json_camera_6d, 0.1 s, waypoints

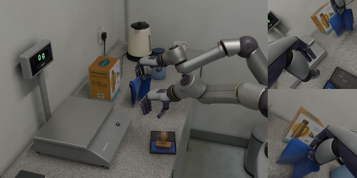R 39 -56 1602, -24 71 66, -76 -56 33, 1, tips 21 48 134, 24 67 139, 6 64 137, -13 59 134. L 84 96 1335, -16 78 60, 81 45 -36, 34, tips 16 -26 137, 25 -76 138, 6 -76 138, -14 -77 134. Camera 927, -1 -86 -52
{"right": {"position": [0.039, -0.056, 1.602], "rotation": [-0.604, 0.424, -0.675, -0.761, -0.558, 0.331], "gripper": 0.001, "thumb": [0.021, 0.048, 0.134], "index": [0.024, 0.067, 0.139], "middle": [0.006, 0.064, 0.137], "ring": [-0.013, 0.059, 0.134]}, "left": {"position": [0.084, 0.096, 1.335], "rotation": [0.557, -0.432, 0.709, 0.814, 0.453, -0.364], "gripper": 0.034, "thumb": [0.016, -0.026, 0.137], "index": [0.025, -0.076, 0.138], "middle": [0.006, -0.076, 0.138], "ring": [-0.014, -0.077, 0.134]}}

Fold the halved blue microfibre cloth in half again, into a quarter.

{"right": {"position": [0.058, -0.016, 1.582], "rotation": [-0.603, 0.410, -0.684, -0.750, -0.584, 0.311], "gripper": 0.000, "thumb": [0.021, 0.071, 0.123], "index": [0.022, 0.046, 0.130], "middle": [0.005, 0.055, 0.133], "ring": [-0.013, 0.059, 0.134]}, "left": {"position": [0.084, 0.096, 1.335], "rotation": [0.549, -0.434, 0.714, 0.819, 0.449, -0.357], "gripper": 0.034, "thumb": [0.016, -0.026, 0.137], "index": [0.025, -0.076, 0.138], "middle": [0.005, -0.077, 0.138], "ring": [-0.014, -0.077, 0.134]}}
